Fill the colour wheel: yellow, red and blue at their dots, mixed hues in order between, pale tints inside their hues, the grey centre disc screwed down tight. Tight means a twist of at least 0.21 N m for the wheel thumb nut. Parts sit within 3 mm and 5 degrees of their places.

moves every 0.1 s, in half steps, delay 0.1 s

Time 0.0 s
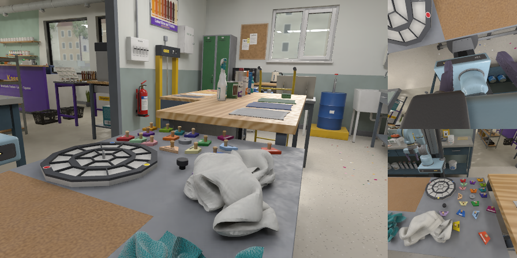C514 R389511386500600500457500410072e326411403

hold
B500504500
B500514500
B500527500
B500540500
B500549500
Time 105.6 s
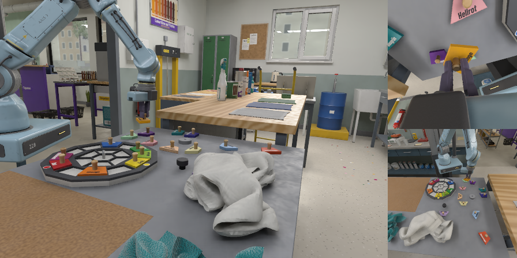C514 R457546482496600498450496413014e404435481

R499498441498464501500
R497498443498464499500
R497498443500464500500
R496498444499466502500
R499502443498464501500
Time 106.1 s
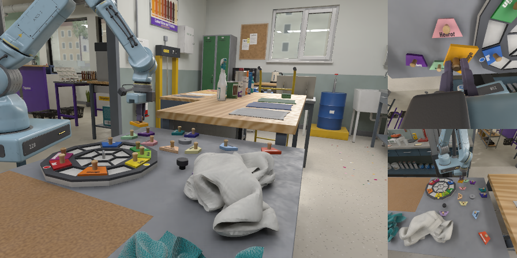C514 R457546466496600496482495402014e404434470

R499504443498464501500
R498502445498464501500
R496500444498464499500
R496498444498464499500
R496496444498464501500
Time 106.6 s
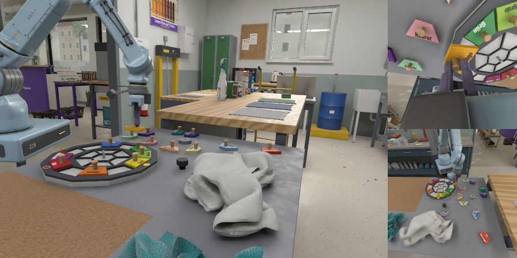C514 R456546451498600493517493402014e404433460

R498498445498466501500
R501500442500466500500
R500500439500464500500
R497500441498464499500
R497500443498464499500
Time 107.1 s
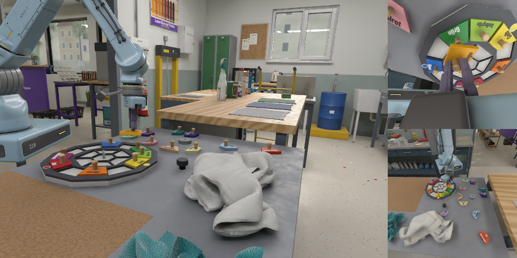C514 R456546435500600491550492413014e403433448

R497502441498464499500
R497502436498464499500
R497502436498464499500
R499504435498464499500
R502506434498466499500
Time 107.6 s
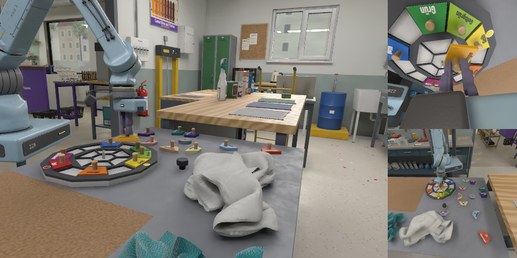C514 R455546418503599490576491436014e401435436

R503506430498466499500
R502508432499466498500
R500514437499470498500
R497520447498474499500
R499528470498482499500
